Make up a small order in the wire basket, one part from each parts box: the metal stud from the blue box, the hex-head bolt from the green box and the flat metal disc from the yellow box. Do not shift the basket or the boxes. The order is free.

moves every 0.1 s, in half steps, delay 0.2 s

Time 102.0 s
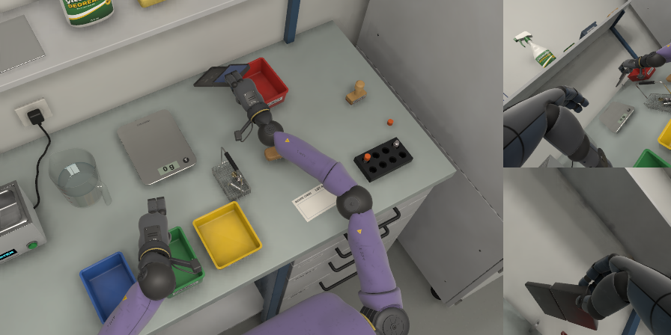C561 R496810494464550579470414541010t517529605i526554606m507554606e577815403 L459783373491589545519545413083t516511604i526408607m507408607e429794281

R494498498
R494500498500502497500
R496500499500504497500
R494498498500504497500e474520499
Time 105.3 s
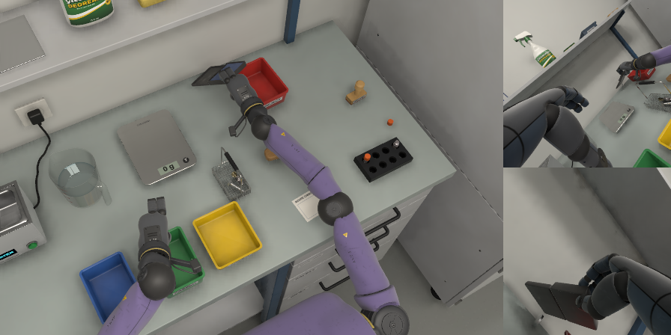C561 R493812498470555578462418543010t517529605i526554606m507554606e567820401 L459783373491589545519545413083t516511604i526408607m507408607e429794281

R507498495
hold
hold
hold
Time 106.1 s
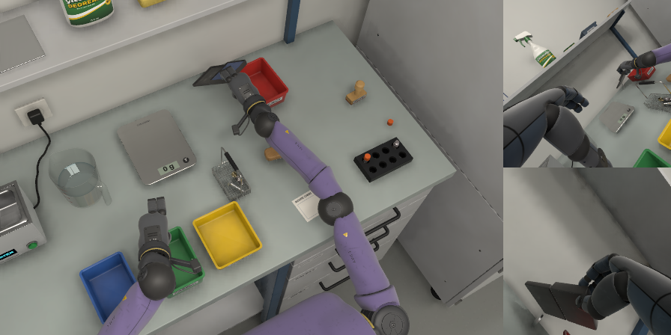C561 R494812499469556577460419543010t517529605i526554606m507554606e567821401 L459783373491589545519545413083t516511604i526408607m507408607e429794281

R503502487
R502504491
hold
hold
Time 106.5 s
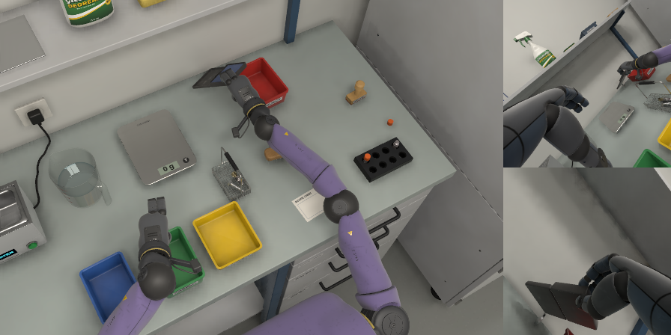C561 R494813497469556577460419543010t517529605i526554606m507554606e570819402 L459783373491589545519545413083t516511604i526408607m507408607e429794281

R504500493
R513500479
R524498460
R536486444
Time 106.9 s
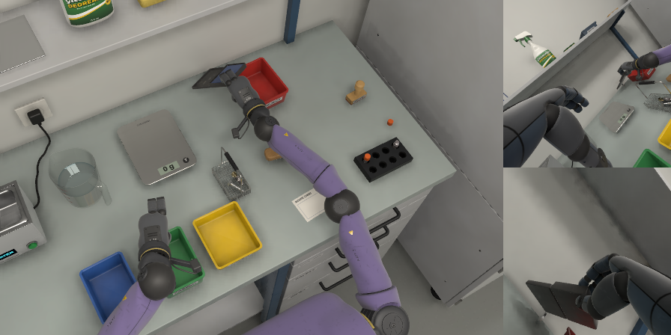C561 R493813497469556577460419543010t517529605i526554606m507554606e571819402 L459783373491589545519545413083t516511604i526408607m507408607e429794281

R540480434
R536470438
R528462450t501524490
R518466465e522476487
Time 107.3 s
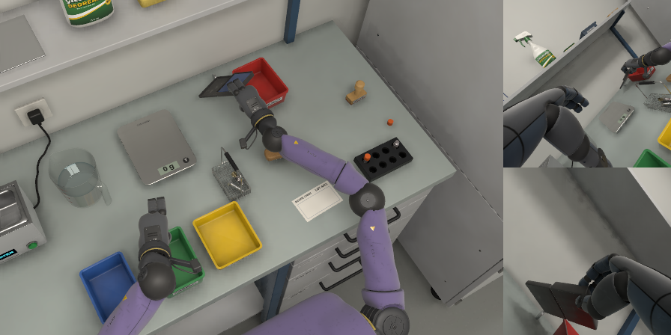C561 R500811486469556577460419543010t517529605i526554606m507554606e589814404 L459783373491589545519545413083t516511604i526408607m507408607e429794281

R511476478
R506488490
R504494496
hold
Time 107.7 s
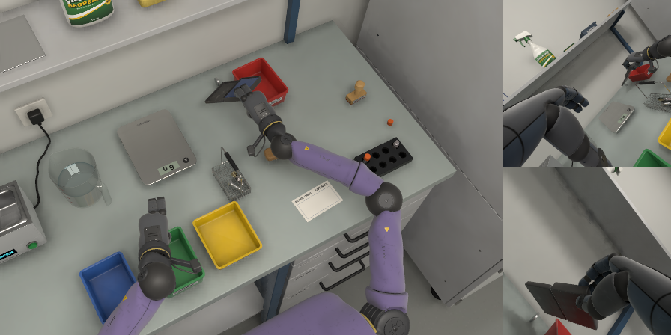C561 R504805479469556577460419543010t517529605i526554606m507554606e596809402 L459783373491589545519545413083t516511604i526408607m507408607e429794281

hold
hold
hold
hold
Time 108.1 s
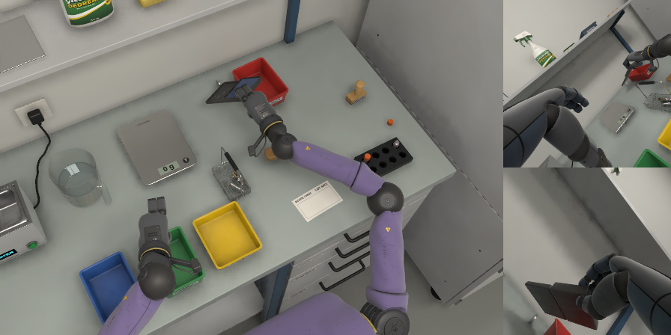C561 R505805478469556577460419543010t517529605i526554606m507554606e596808402 L459783373491589545519545413083t516511604i526408607m507408607e429794281

hold
hold
R498500506
R492504515
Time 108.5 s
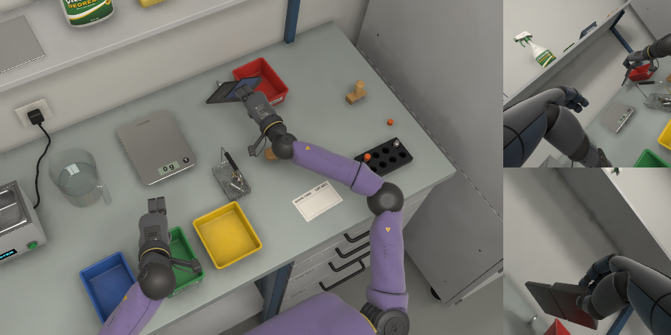C561 R505805478469556577460419543010t517529605i526554606m507554606e596808402 L459783373491589545519545413083t516511604i526408607m507408607e429794281

R488506519497500500500
R490506518
R491506516
R490504518500500500500
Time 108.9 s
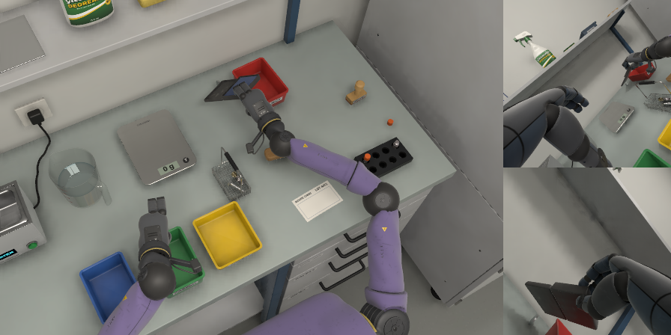C561 R503806481469557576460420544010t517529605i526554606m507554606e593810403 L459783373491589545519545413083t516511604i526408607m507408607e429794281

R490504518499498499500
R490506518
R491506516500500500500
R492506515
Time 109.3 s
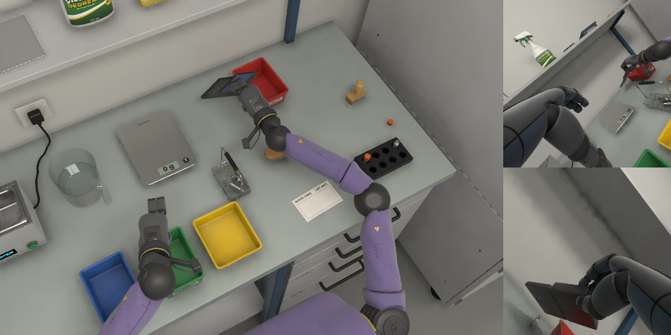C561 R500808486469558575459420545010t517529605i526554606m507554606e588812403 L459783373491589545519545413083t516511604i526408607m507408607e429794281

R496500507
hold
hold
hold
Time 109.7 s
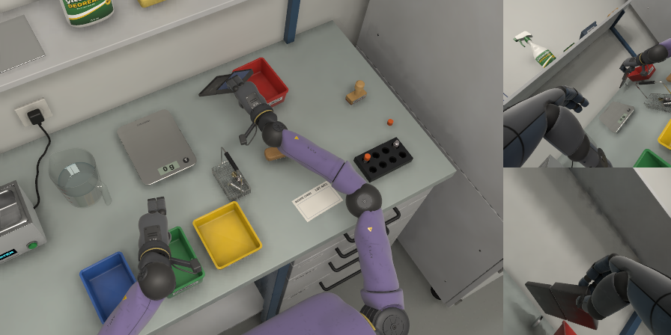C561 R498810490469558575459421545010t517529605i526554606m507554606e584814404 L459783373491589545519545413083t516511604i526408607m507408607e429794281

R503498497
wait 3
R502502494
R504506493
R504508493500500500500
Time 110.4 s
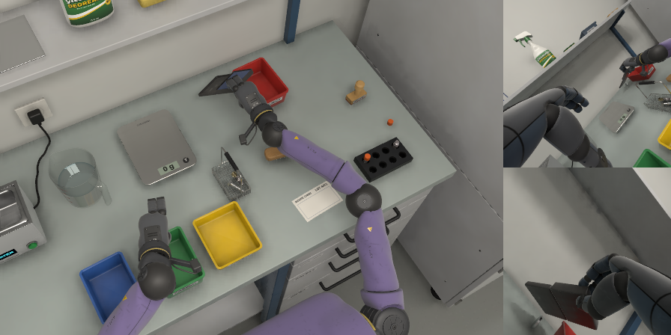C561 R498810489469558575459421545010t517529605i526554606m507554606e584814404 L459783373491589545519545413083t516511604i526408607m507408607e429794281

R502508494
R504506496
R503504497e494504500
Re487498499
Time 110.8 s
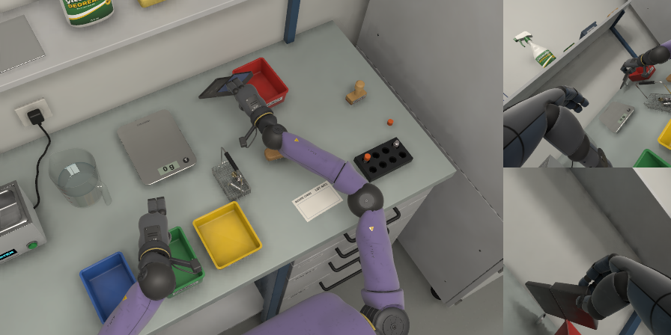C561 R498812488469558575459421545010t517529605i526554606m507554606e585814404 L459783373491589545519545413083t516511604i526408607m507408607e429794281

R502498491
R521498465
R539496435
R549488418
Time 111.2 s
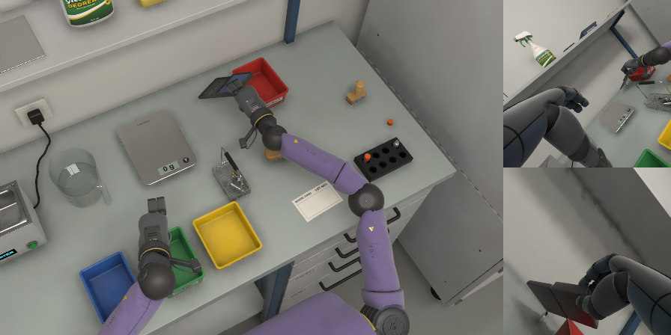C561 R499813488469558575459421545010t517528605i526554606m507554606e586814404 L459783373491589545519545413083t516511604i526408607m507408607e429794281

R552484408e579478487
R550474411497500500500
R542462422e553488485
R531464444e535506496
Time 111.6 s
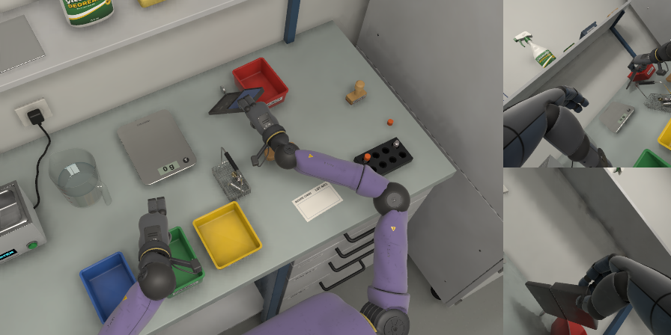C561 R508812472469558575459420545010t517528605i526554606m507554606e603810403 L459783373491589545519545413083t516511604i526408607m507408607e429794281

R519470463e516512503
R510480480e507510504
hold
R503494497
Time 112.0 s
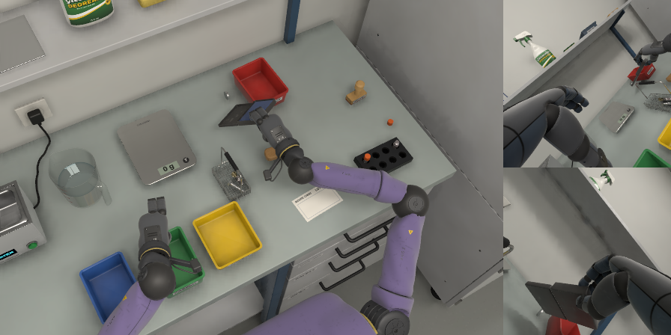C561 R515805459469559575459421546010t517528605i526554606m507554606e613809401 L459783373491589544519545413083t516511604i526408607m507408607e429794281

hold
L500498497
hold
hold
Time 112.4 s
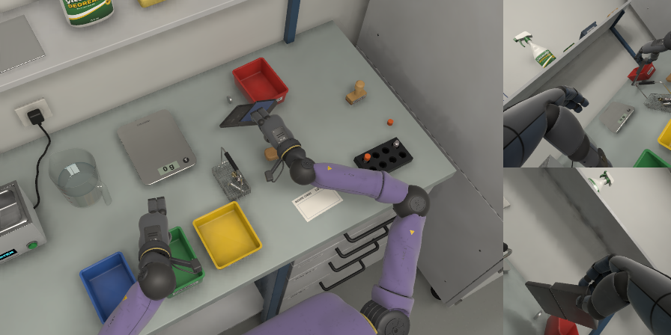C561 R516804458469559574459421546010t517528605i526554606m507554606e613810401 L459783373491589545519545413083t516511604i526408607m507408607e429794281

hold
hold
hold
hold
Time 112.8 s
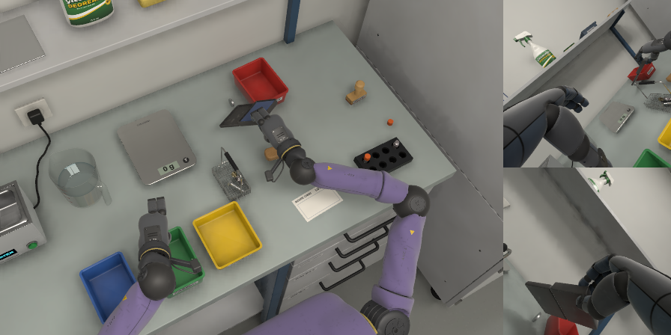C561 R516804458469559574459421546010t517528605i526554606m507554606e613810401 L459783373491589545519545413083t516511604i526408607m507408607e429794281

hold
hold
hold
hold
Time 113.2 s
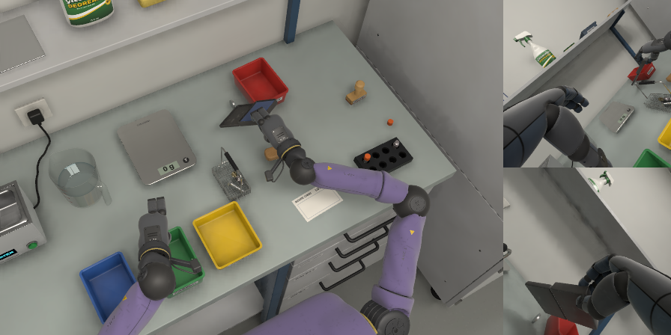C561 R515804458469559574459421546010t517528605i526554606m507554606e613810401 L459783373491589545519545413083t516511604i526408607m507408607e429794281

R499500507500498500500
R498502517500496500500
R498504520499496499500
R498504520497496500500
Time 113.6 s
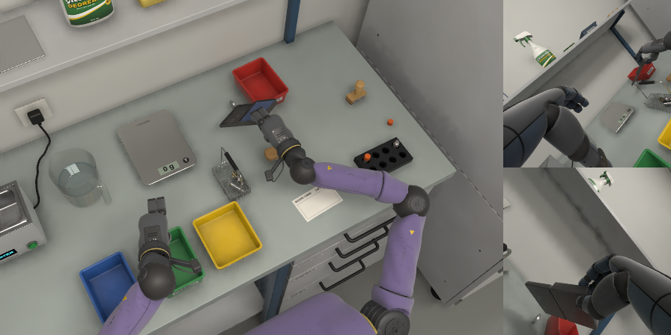C561 R515804459469559574459421546010t517528605i526554606m507554606e613810401 L459783373491589545519546413083t516511604i526408607m507408607e429794281

R497502519497496500500
R497502519499496499500
R497502521499496499500
R497504521497496500500
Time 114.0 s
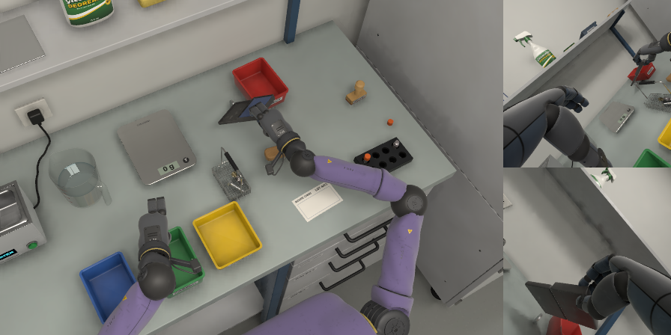C561 R514806464467561572457422546010t517528605i526554606m507554606e612811402 L459783373491589545519545413083t516511604i526408607m507408607e429794281

R497504519497496500500
R497502519499496499500
R498500520499496499500
R498502517
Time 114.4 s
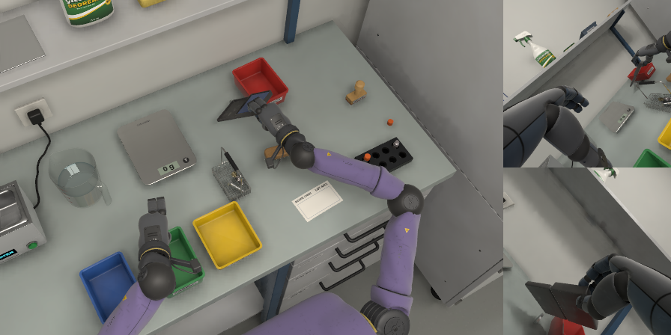C561 R513807469465563569455424546010t517528605i526554606m507554606e610813403 L459783373491589545519545413083t516511604i526408607m507408607e429794281

R499500507500498500500
R500498500
hold
hold
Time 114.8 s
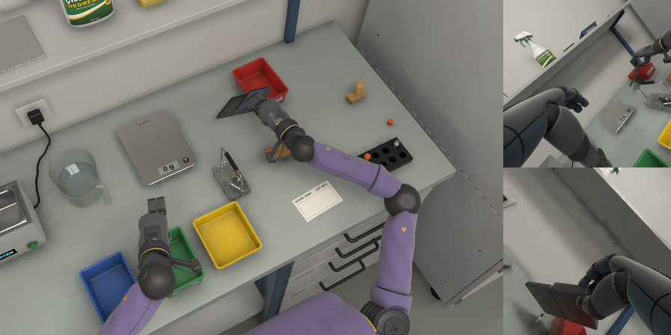C561 R513809473464564568453424546010t517528605i526554606m507554606e609813404 L459783373491589545519545413083t516511604i526408607m507408607e429794281

R499500499
R496504499
R496506499
R499504499e492498501
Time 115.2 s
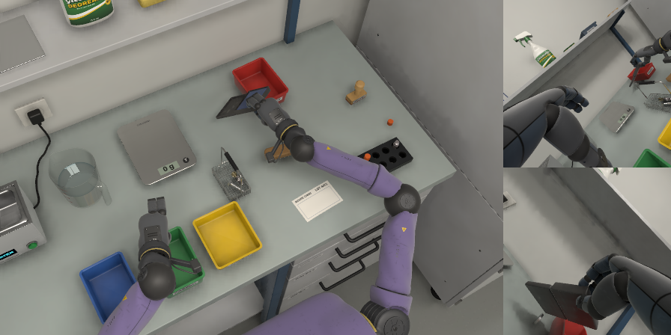C561 R513809473464564568453424546010t517528605i526554606m507554606e609813404 L459783373491589545519545413083t516511604i526408607m507408607e429794281

R500502497e496498499
R501500496500500500500
hold
R506498490
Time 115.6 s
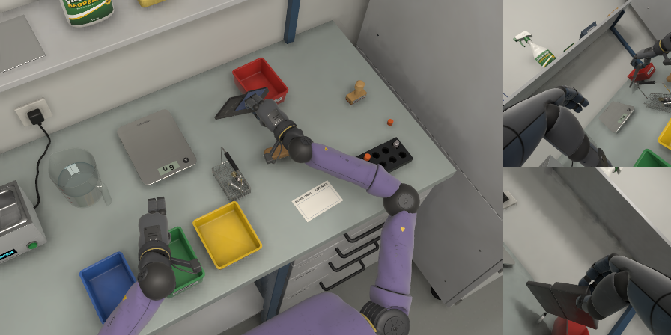C561 R512810473464563568453424546010t517528605i526554606m507554606e608813404 L459783373491589545519545413083t516511604i526408607m507408607e429794281

R528496450
R553494410
R564488391
R563476390e570514482
